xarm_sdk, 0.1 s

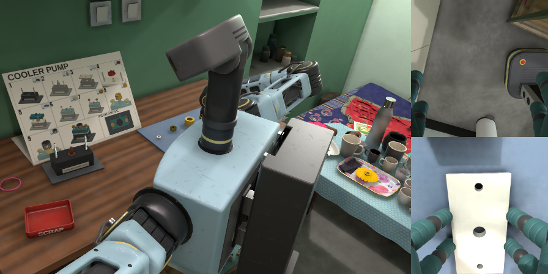R 259 -458 22, 0 0 -100, -89 46 0, 52, tips 19 -34 131, 19 34 131, -19 34 131, -19 -34 131. L 337 471 221, 0 0 -100, 0 -100 0, 112, tips 19 66 131, 19 -66 131, -19 -66 131, -19 66 131. Base. Camera -160 576 811, 32 -78 -55, -89 -44 11
right.set_servo_cartesian([259.2, -458.2, 22.4, -179.9, -0.1, -117.7])
right.set_gripper_position(397)
right.move_thumb(18.5, -34.2, 130.8)
right.move_index(18.6, 34.2, 130.9)
right.move_middle(-18.6, 34.3, 130.9)
right.move_ring(-18.6, -34.1, 131.0)
left.set_servo_cartesian([336.7, 471.3, 221.0, 179.9, 0.0, -0.1])
left.set_gripper_position(850)
left.move_thumb(18.6, 66.1, 131.0)
left.move_index(18.6, -66.1, 131.0)
left.move_middle(-18.6, -66.1, 131.0)
left.move_ring(-18.6, 66.1, 131.0)
base.move(0.0, 0.0, 0.0)

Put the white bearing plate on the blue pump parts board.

right.set_servo_cartesian([259.5, -458.6, 22.2, -179.9, -0.2, -117.6])
right.set_gripper_position(286)
right.move_thumb(18.5, -22.5, 128.9)
right.move_index(18.6, 15.2, 127.0)
right.move_middle(-18.6, 16.0, 127.2)
right.move_ring(-18.6, -15.7, 127.2)
left.set_servo_cartesian([337.0, 470.7, 221.1, 179.9, 0.1, -0.1])
base.move(0.1, 0.0, 0.0)
